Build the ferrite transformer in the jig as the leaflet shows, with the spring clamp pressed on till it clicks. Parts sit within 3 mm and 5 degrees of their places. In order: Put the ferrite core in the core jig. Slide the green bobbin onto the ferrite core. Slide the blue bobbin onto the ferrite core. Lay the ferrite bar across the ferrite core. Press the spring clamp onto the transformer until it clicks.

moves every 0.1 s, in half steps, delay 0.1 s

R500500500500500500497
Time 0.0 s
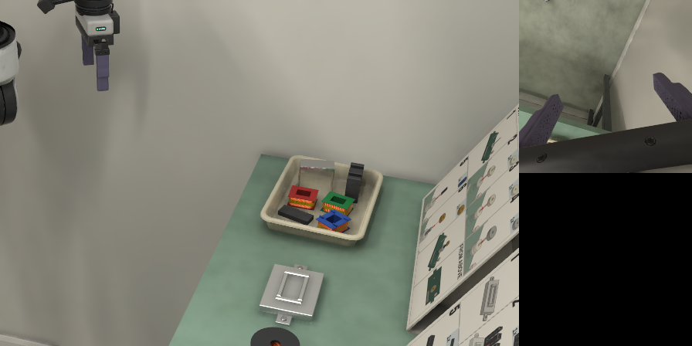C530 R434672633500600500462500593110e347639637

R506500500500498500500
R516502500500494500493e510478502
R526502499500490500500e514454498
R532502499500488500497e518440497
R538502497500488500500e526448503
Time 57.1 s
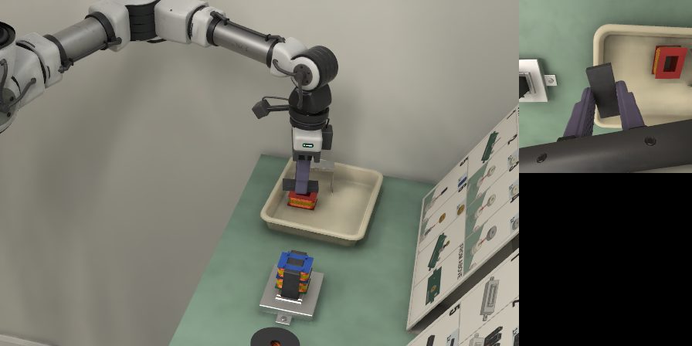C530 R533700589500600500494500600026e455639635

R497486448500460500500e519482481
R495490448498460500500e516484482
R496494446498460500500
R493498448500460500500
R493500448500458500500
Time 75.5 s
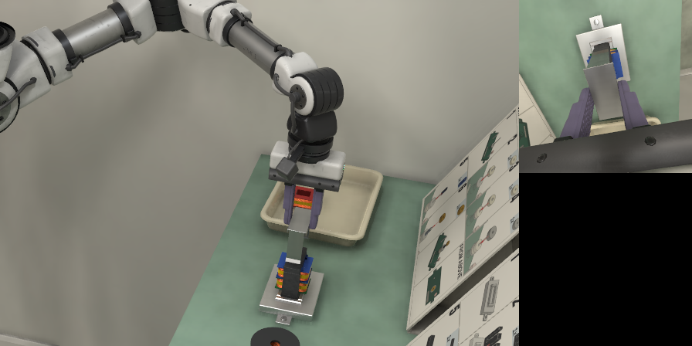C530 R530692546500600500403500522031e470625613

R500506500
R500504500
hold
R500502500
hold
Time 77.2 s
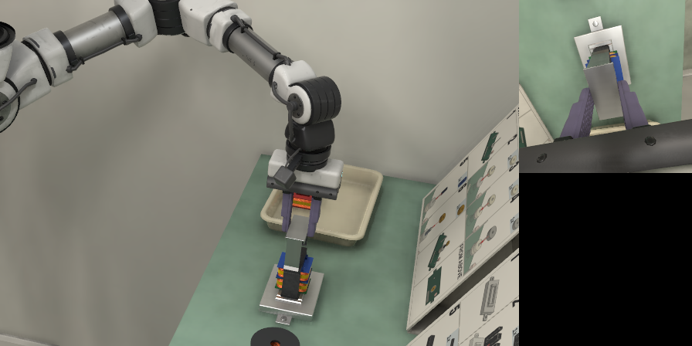C530 R530695546500600500403500523031e471627614

hold
R500504500
R500504500
R500504500
R502504500
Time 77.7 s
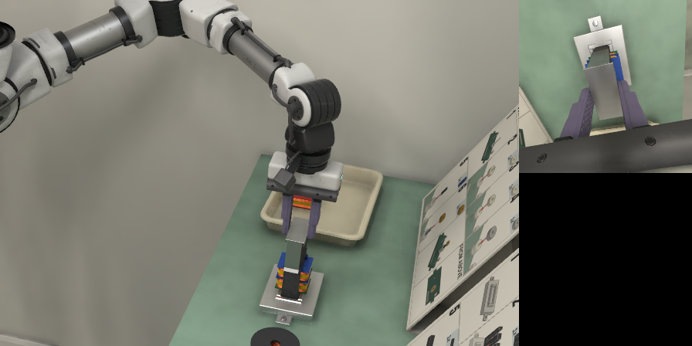C530 R530696546500600500403500523031e471627614

R500506500
R498506500
R498506500
R500508500
R500510498
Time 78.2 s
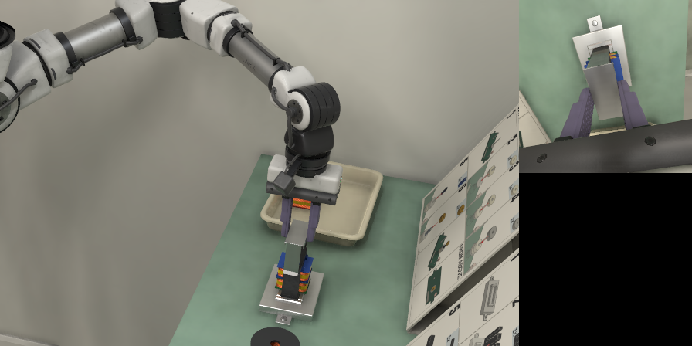C530 R530698546500600500403500523031e471628614

R500510498
R498510500
R498510500
R500512500
R500512500
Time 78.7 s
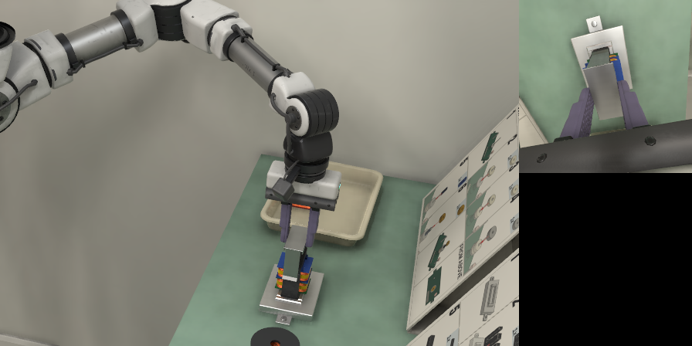C530 R530701546500600500403500523031e471630614

R502512500
R502510500
R500510500
R500510500
R500510500e502498496
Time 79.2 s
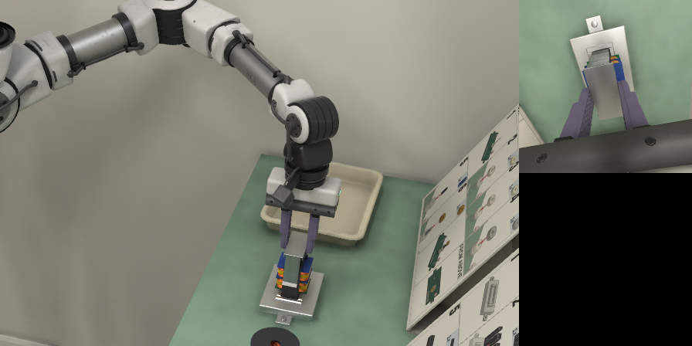C530 R530704546500600500403500523031e472631614

R502510498
R502510498
R500510500
R500508500
R500506500
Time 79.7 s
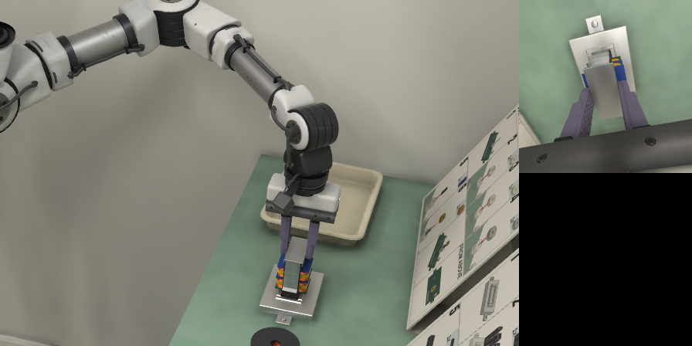C530 R530706546500600500403500523031e472632614

R500506500
R498506500
hold
R498502500
hold
hold
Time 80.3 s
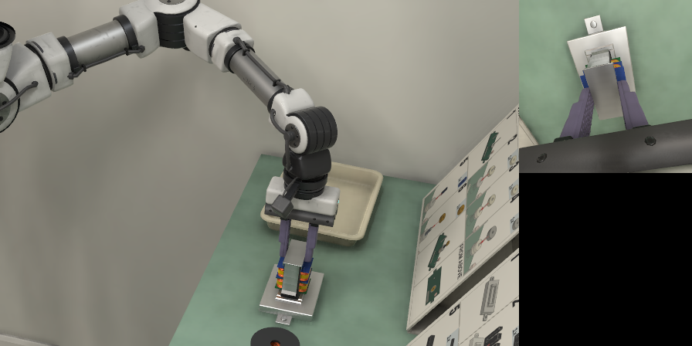C530 R530707546500600500403500523031e472632614

hold
R500500500
hold
R502502500
hold
R502504500
hold
R498502500
R498502500
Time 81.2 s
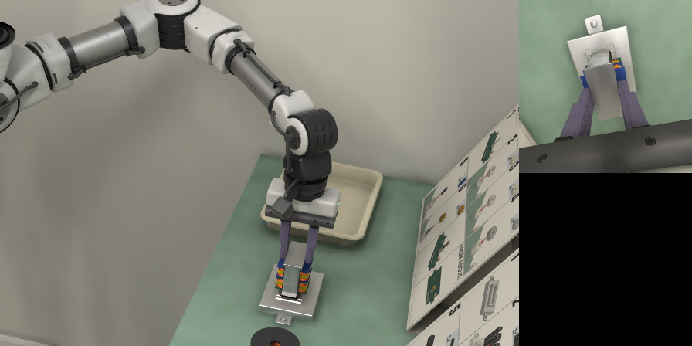C530 R530708546500600500403500523031e473633614

R498502502
hold
hold
R500502500
hold
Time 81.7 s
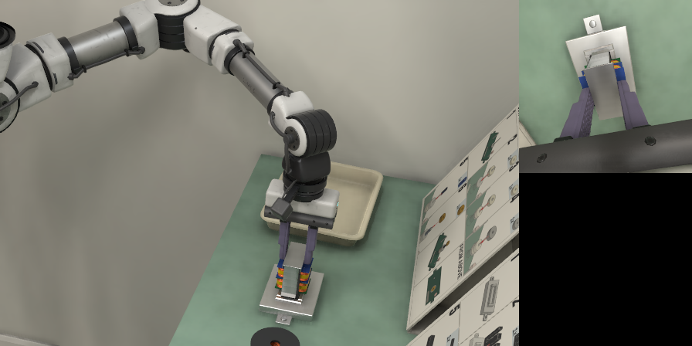C530 R530709546500600500403500523031e472633614

R500504500
hold
R500504500
R500506500
R498508500
R498508500
R498508500
R498510500
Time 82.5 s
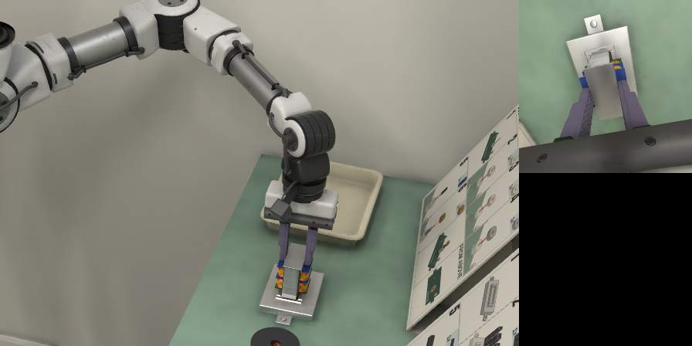C530 R530709546501600500403501523031e472634614

hold
R498512502
hold
R498514502
hold
R498516500
hold
R498518500
R498520500
hold
R498522500
R498524500
hold
R498526500
R498528500
hold
hold
R498530498
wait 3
R498528500
R498524500
R500518500
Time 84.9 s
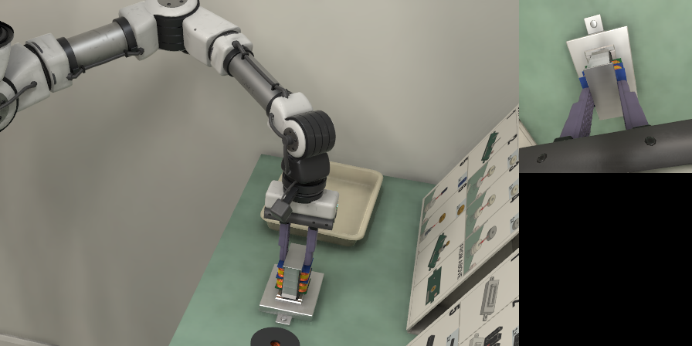C530 R530709546501600500403501523031e473634614

R500514500
R500510498
R500506498
R500504500e500490496
R500500500e500494498
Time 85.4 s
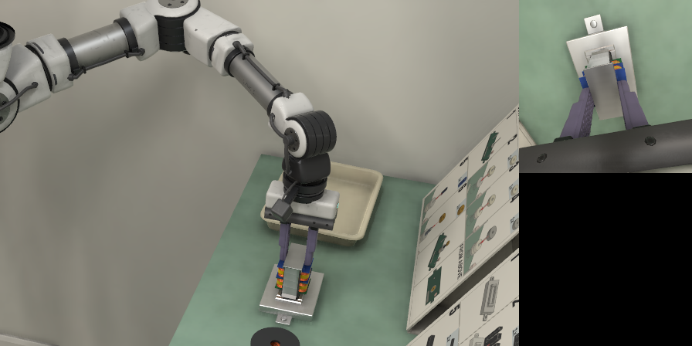C530 R530709546500600500403500523031e473634614

Re500496498
R500498500
R498496500
hold
hold
hold
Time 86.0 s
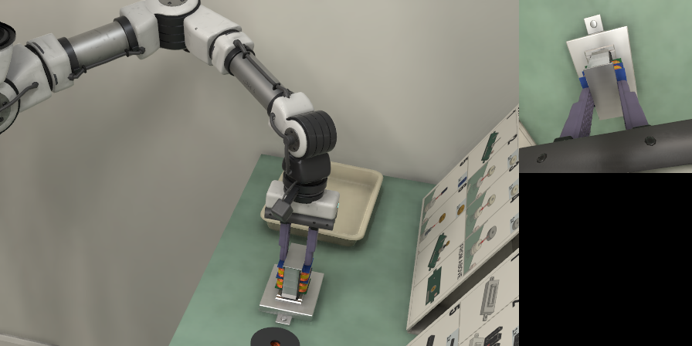C530 R530709546500600500403500523031e472633614

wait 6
R498498500
R498500500
R498502502
hold
hold
R498502502500500502519
hold
hold
hold
hold
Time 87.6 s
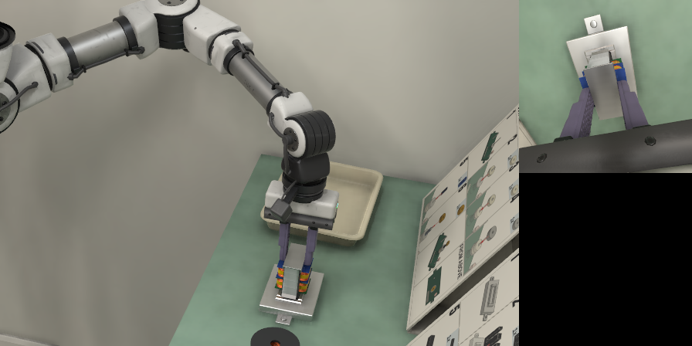C530 R530709546501600500403501523039e472633614

hold
hold
hold
R500490498
R498478498500500500513
R496464498
